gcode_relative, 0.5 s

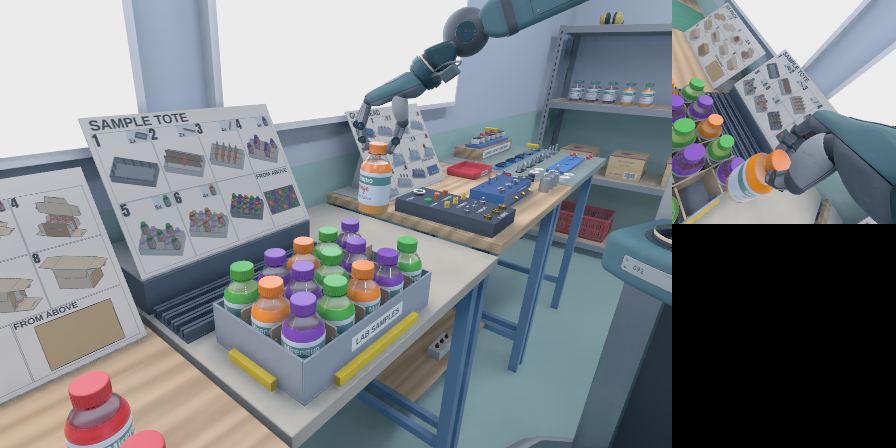R 469 -367 264, 7 -7 -99, 73 -68 10, 28, tips 15 23 125, 21 66 126, 4 66 125. Base. Camera 888 293 412, -42 -83 -37, -90 44 3

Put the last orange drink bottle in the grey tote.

G91 G1 X14.6 Y43.1 Z-28.6 A0.0 B-0.5 C4.9 S13.4
